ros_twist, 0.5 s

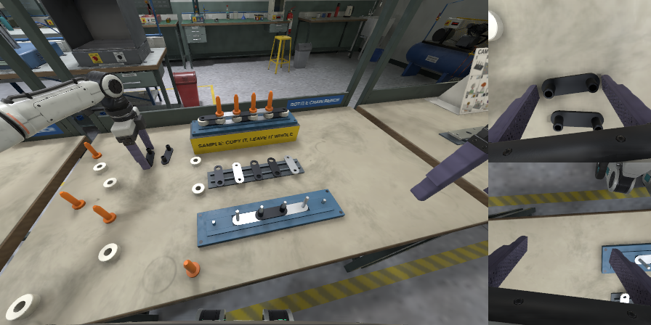R 315 -389 198, 0 0 -100, 0 100 0, 128. L 591 363 21, 0 0 -100, 97 26 0, 98. Base. Camera 150 0 447, 69 0 -72, 0 -100 0

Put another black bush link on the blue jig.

right_twist: {linear: {x: 0.000, y: 0.000, z: 0.000}, angular: {x: 0.00, y: 0.00, z: 0.00}}
right_gripper: {position: 0.128}
left_twist: {linear: {x: 0.000, y: 0.000, z: 0.000}, angular: {x: 0.00, y: 0.00, z: 0.00}}
left_gripper: {position: 0.066}
cmd_vel: {linear: {x: 0.000, y: 0.000}, angular: {z: 0.000}}
